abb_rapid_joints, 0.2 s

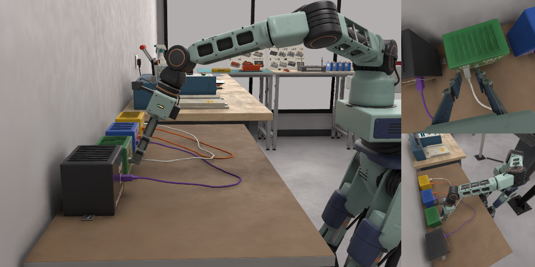R joints 131 -74 112 75 78 51 -24, 733 164 929, 42 0 -91, 0 -100 0, 40. Torso joints 405. Base. Camera 607 1280 1244, -4 -97 -23, -100 4 0
MoveAbsJ [130.6,-73.9,112.2,74.6,77.9,50.5,-23.8], vmax, fine, tool0;
g_MoveTo 39.9;
Set_torso [404.6];
Set_base [0.0,0.0,0.0];

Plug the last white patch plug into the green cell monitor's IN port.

MoveAbsJ [128.4,-70.9,110.7,78.0,76.7,51.7,-24.6], vmax, fine, tool0;
